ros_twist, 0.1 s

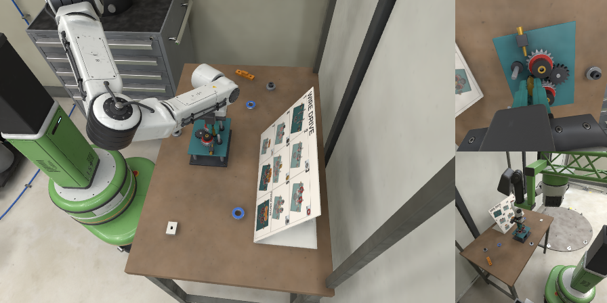R 641 -61 118, -1 0 -100, -100 5 1, 11. Base. Camera 781 -702 935, -9 55 -83, 100 7 -6

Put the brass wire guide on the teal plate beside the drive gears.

twist: {linear: {x: 0.003, y: 0.001, z: -0.015}, angular: {x: 0.00, y: 0.00, z: 0.00}}
gripper: {position: 0.000}
cmd_vel: {linear: {x: 0.000, y: 0.000}, angular: {z: 0.00}}
